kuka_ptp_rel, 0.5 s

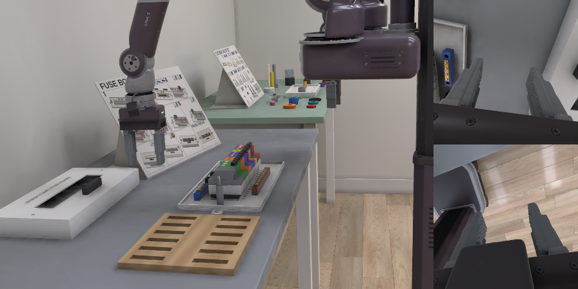R joints 62 27 44 109 -43 0 -19, 186 -425 132, 0 0 -100, 0 -100 0, 58. L joints 10 54 19 86 0 22 -91, 475 261 112, -1 0 -100, 99 16 -1, 58. Torso joints 845. Base. Camera -186 1347 427, 40 -89 -22, -92 -39 -6

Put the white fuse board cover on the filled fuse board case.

L: PTP_REL {A1 1.74, A2 14.31, A3 -9.17, A4 -20.79, A5 0.56, A6 15.69, A7 -1.76}
